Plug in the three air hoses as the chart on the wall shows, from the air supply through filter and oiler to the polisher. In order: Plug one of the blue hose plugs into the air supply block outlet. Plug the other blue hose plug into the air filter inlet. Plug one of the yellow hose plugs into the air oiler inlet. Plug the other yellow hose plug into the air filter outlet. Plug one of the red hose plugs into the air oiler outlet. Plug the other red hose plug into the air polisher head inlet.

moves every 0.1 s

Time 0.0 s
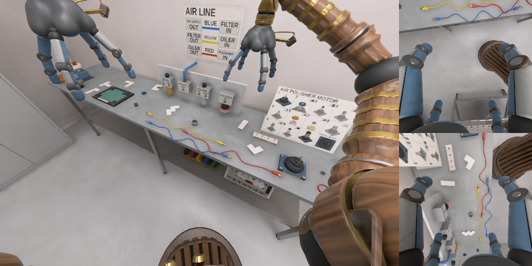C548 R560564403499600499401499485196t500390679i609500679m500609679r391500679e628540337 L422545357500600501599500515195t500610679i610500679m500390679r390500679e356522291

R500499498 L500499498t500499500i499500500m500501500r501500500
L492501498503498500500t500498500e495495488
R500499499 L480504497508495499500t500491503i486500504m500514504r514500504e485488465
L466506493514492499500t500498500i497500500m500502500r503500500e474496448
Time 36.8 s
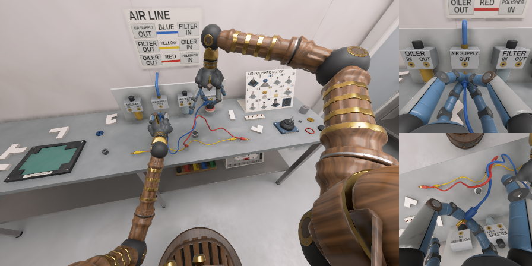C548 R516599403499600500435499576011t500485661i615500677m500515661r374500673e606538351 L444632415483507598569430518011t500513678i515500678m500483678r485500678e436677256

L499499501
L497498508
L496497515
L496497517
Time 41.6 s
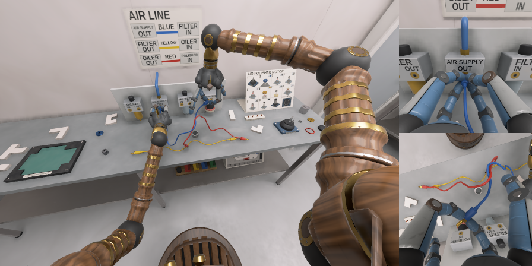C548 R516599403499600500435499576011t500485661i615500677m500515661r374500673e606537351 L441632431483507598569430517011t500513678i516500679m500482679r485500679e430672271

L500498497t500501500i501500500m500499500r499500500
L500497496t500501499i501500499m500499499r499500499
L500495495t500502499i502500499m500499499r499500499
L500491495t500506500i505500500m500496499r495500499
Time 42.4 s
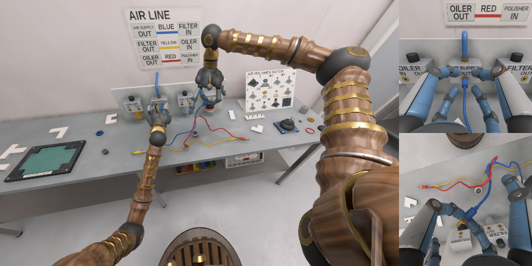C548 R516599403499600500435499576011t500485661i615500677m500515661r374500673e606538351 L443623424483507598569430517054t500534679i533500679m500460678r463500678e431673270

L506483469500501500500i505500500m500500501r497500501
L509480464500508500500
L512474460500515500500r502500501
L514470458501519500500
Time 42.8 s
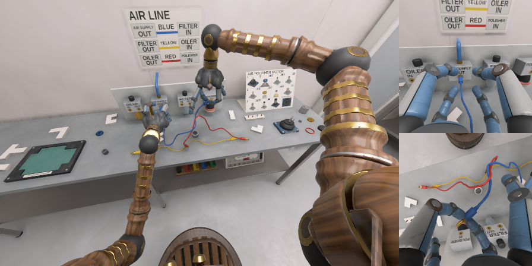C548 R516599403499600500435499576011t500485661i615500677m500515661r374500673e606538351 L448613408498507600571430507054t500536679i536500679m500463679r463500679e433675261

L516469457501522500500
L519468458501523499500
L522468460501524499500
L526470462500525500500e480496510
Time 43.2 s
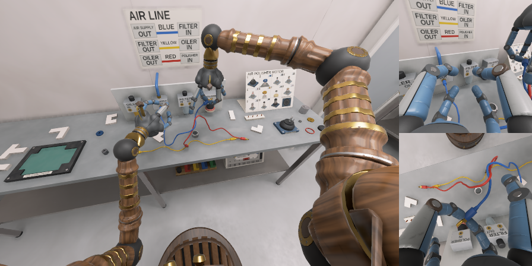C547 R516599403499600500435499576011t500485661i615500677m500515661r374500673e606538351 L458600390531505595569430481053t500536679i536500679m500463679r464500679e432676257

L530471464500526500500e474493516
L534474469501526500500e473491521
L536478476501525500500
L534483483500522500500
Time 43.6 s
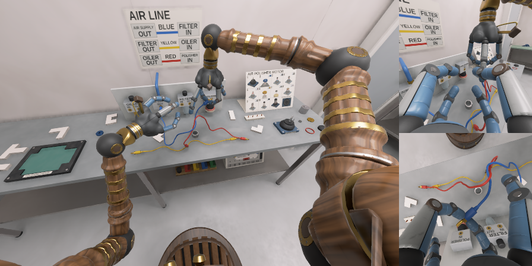C547 R516599403499600500435499576011t500485661i615500677m500515661r374500673e606538351 L474590377562505578558431458053t500536679i536500679m500463679r464500679e422673264

L530488488500518499500
L523492493500514499500
L516494496500510500500
L508497498500505500500
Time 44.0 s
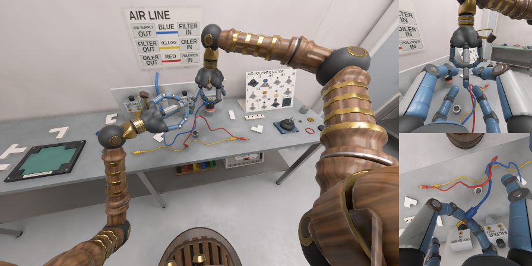C548 R516599403499600500435499576011t500485661i615500677m500515661r374500673e606538351 L484587374575505566550430448053t500536679i536500679m500463679r464500679e417670272

L502499498
L500499498
hold
L501500500
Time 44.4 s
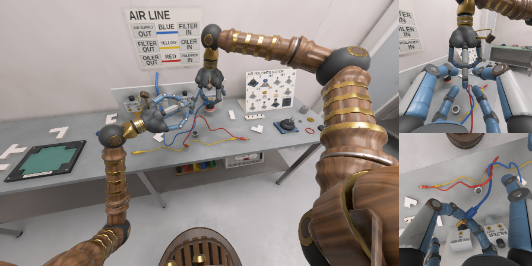C547 R516599403499600500435499576011t500485661i615500677m500515661r374500673e606538351 L484587374575505565549430448053t500536679i536500679m500463679r464500679e416670272

Rm500478482 L509504508502500497500
L519508517504500495500
L529508525504500496500
L536505531
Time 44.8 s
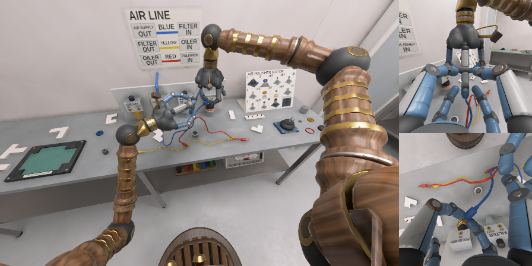C547 R516599403499600500435499576011t500485661i615500677m500515661r374500673e606538351 L494589383576498565545430445053t500536679i536500679m500463679r464500679e421670272

L537503532501499499500
L534504530t500497500i497500500m500503500r503500500e501490524
L527509522t500496498i495500498m500505498r505500498
L518514515t500490496i486500494m500514494r515500494
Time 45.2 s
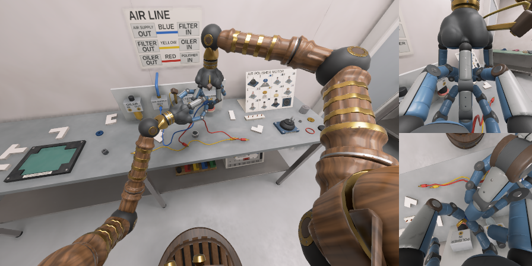C548 R516599403499600500435499576011t500485661i615500677m500515661r374500673e606537351 L508593395576498565545430445047t500533678i533500678m500466678r467500678e421667281

L511516509t500496500i496500500m500504500r504500500
L506515504
L502509501t500503501i504500502m500496502r496500502
Lt500491496i488500494m500513494r513500494
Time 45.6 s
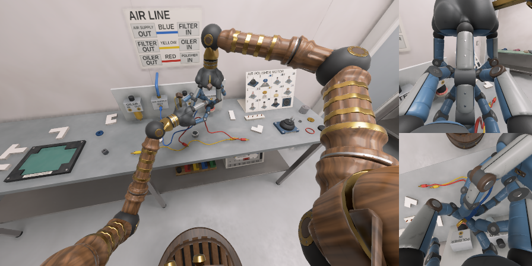C548 R516599403499600500435499576011t500485661i615500677m500515661r374500673e606538351 L511598397575497566545430445041t500530678i530500678m500470678r471500678e424668280

Lt500500501i500500501m500501501r500500501
Lt500497499i495500498m500505498r505500498
Lt500504503i506500504m500494504r495500504
L499499499t500497501i499500502m500501502r501500502
Lt500498501i500500502m500500502
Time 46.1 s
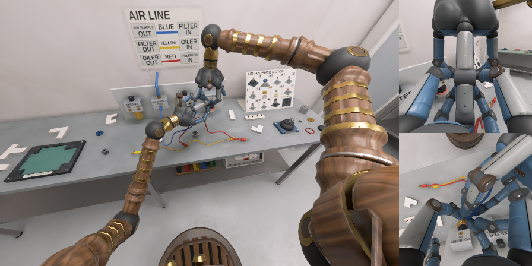C548 R516599403499600500435499576011t500485661i615500677m500515661r374500673e606538351 L510598397575497566546430445035t500527679i527500678m500473678r474500679e424668280

Lt500495500i496500500m500504500r504500500
Lt500495500i495500500m500505500r506500500
hold
Lt500495500i496500500m500505500r505500500
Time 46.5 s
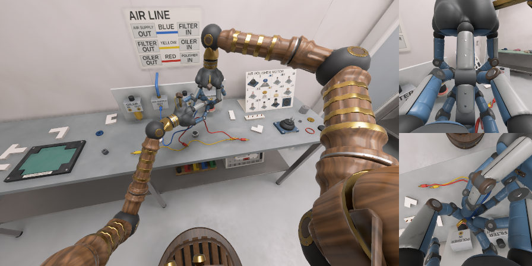C548 R516599403499600500435499576011t500485661i615500677m500515661r374500673e606538351 L510598397575497566546430445024t500521679i523500679m500477679r479500679e424668280

Lt500495500i495500500m500505500r506500500
Lt500495500i495500500m500505500r506500500
Lt500495500i495500500m500505500r506500500
Lt500499500i494500500m500501500r501500499
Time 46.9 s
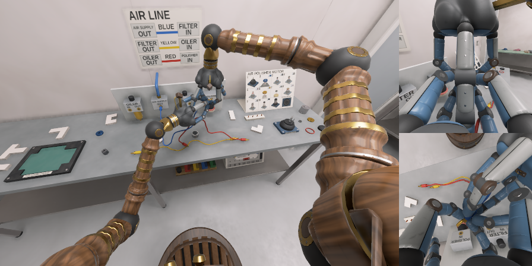C548 R516599403499600500435499576011t500485661i615500677m500515661r374500673e606538351 L510598397575497566546430445016t500517679i519500679m500481679r483500680e424668280

Li496500499
Lt500488493i484500490m499517490r519500489
Lt500478486i471500479m500531479r533500478
Lt500478486i470500479m500532479r534500478
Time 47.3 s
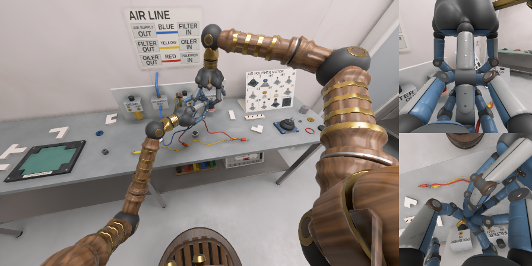C548 R516599403499600500435499576011t500485661i615500677m500515661r374500673e606538351 L510598397575497566545430445013t500515679i516500679m500483679r484500679e424668280

Lt500480488i473500482m500528482r530500480
hold
Rt500509493m499487491r499500499
R500499499t500501499m500498499r499500500
R501499500t500499500m500501500
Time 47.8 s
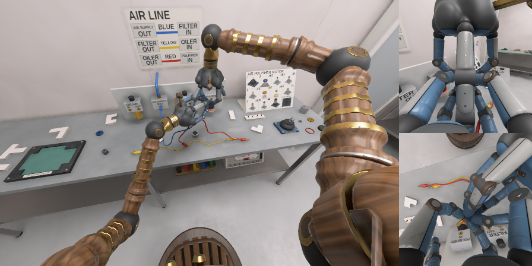C548 R516599403499600500435499576012t500484662i615500677m500516662r375500674e606538351 L510598397575497566545430445011t500515678i516500678m500484678r485500679e424668280

R501498501t500498500r498500499
R504498502t500498499m499501499
R507497505t500498499m499502499r501500501
R510493508t500492500i512500494m499509500r493500496
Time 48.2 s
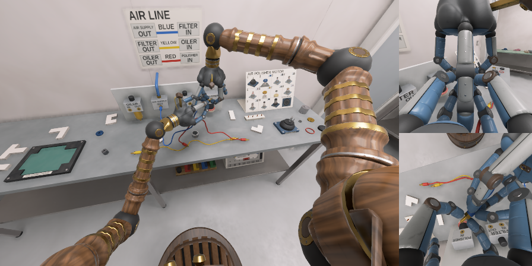C548 R519599405499600500435499576018t500481661i615500677m500518662r373500673e607538350 L510598397575497566546430445011t500515678i516500678m501484678r485500679e424668280

R511485509t500492501i517500491m500510500r487500491
R510476508i517500490m500507501r489500492e498490498 L497500499500498500500
R506468504i516500489r490500492e495483497 L492503501500493501500
R501463501t500499501i514500490r491500493e492483498 L487506503499487502500
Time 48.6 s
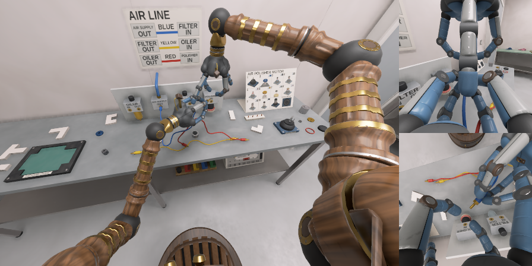C548 R522589408498600500435499576033t500474662i634500667m500526662r362500664e607533348 L509599398572498569549430447011t500515678i516500678m501484678r485500679e425669278

R497463497e490484499 L481509505498481504500t500480487i471500480m499530480r532500479
R502472493500493499500i507500495r495500496e497490497 L478512506498477504500t500477485i468500477m499533477r535500475
R516490488500478499500i503500497e513503495 L476514508498475504500t500475482i465500473m500536473r538500471e525509485
R528503486500467500500r499500499e526513492 L476514509498474505500t500473482i463500472m500538472r540500470e524506489
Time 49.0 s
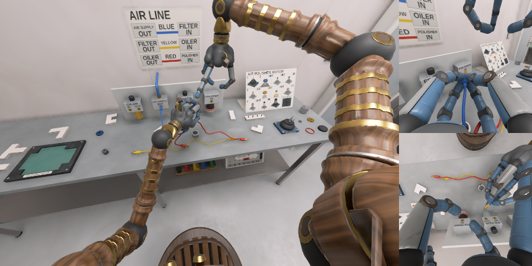C547 R527579405499600500420499560034t500473663i644500660m500526662r354500658e609529347 L498606403543505590568433471011t500514678i516500678m501484678r485500679e434672271

R535508485500462500500i502500498e530517490 L478515509498474505500t500474482
R535508485500461500500i503500497e530519489 L477516510498473505500
R534507484500461500500i503500497e530516486 L475520513498473505500
R532506485500463499500i505500496e527501481 L475523516498474504500
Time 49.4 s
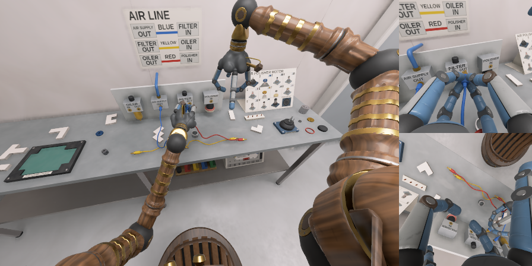C548 R541583399498600500400498504034t500473663i642500661m500526662r354500658e623536340 L486614410506510599578438502011t500514678i516500678m501484678r485500679e440673270

R527505487500469499500i503500497e521498483 L478528519498477504500
R521503489499475499500e516506489 L482530519499482503500
R515503492499481499500i504500496e511511495 L487529519499488502500
R509502495500488500500i503500497e507507497 L491526517499494501500
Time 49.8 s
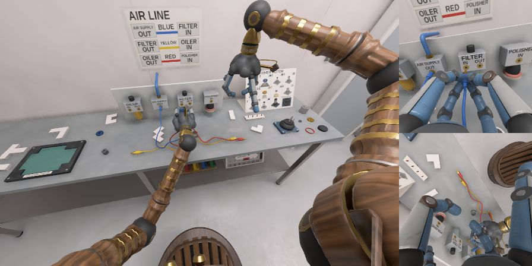C548 R550585395499600500405499469034t500473663i642500661m500526662r354500658e631537334 L478627419483511598578441521011t500514678i516500678m501484678r485500679e442672273

R504501496500495500500i503500497e502502499 L494519512
Ri503500497e499501501 L496513507500499500500
R499498498i503500497 Lt500477485i467500477m499534476r536500474
Ri503500497 L500501500t500481488i473500482m499528482r530500480
